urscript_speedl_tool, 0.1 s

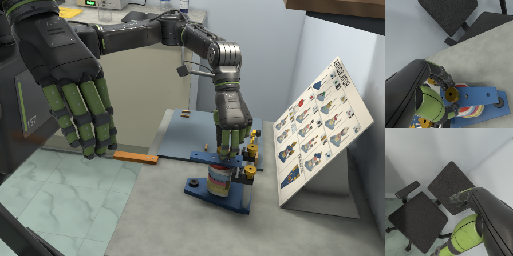R -128 265 458, 0 100 0, 73 0 -68, 96, tips 15 -12 123, 21 106 124, 4 106 125, -13 107 122, -28 104 102. L 109 513 810, 1 100 1, -25 0 97, 29, tips 15 -25 124, 24 -69 125, 6 -69 125, -10 -41 62, -22 -40 55. Base. Camera 645, 3 49 87, 100 -7 0

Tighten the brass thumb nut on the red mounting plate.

speedl(in_tool([-0.001, 0.005, 0.002, 0.00, 0.00, 0.00]), a=5) # right
rq_move(0) # right
set_thumb([0.000, 0.000, 0.000]) # right
set_index([0.000, 0.000, 0.000]) # right
set_middle([0.000, 0.000, 0.000]) # right
set_ring([0.000, 0.000, 0.000]) # right
set_little([0.000, 0.000, 0.000]) # right
speedl(in_tool([0.001, -0.005, 0.001, 0.02, 0.00, -1.53]), a=5) # left
rq_move(176) # left
set_thumb([0.000, 0.000, 0.000]) # left
set_index([0.000, 0.000, 0.000]) # left
set_middle([0.000, 0.000, 0.000]) # left
set_ring([0.000, -0.002, 0.010]) # left
set_little([0.000, 0.000, 0.000]) # left
set_base([0.000, 0.000, 0.00])
